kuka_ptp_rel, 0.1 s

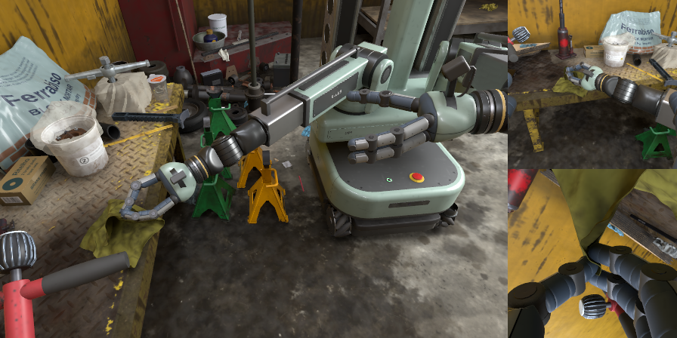R joints 52 86 105 -54 -7 -73, 497 -792 548, 52 -84 -14, 63 49 -60, 0, tips 0 -4 146, 12 5 148, -12 3 147. L joints -29 106 244 76 -81 19, 540 -370 759, -27 -95 -18, -96 28 0, 126, tips 0 75 145, 12 -74 147, -12 -74 147. Torso joints 106. Camera 916 -546 1024, -73 3 -68, 8 100 -4

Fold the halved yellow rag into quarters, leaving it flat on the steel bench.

R: PTP_REL {A1 0.00, A2 0.00, A3 0.0, A4 0.07, A5 0.00, A6 -0.07}
R: GRIP(0.6)
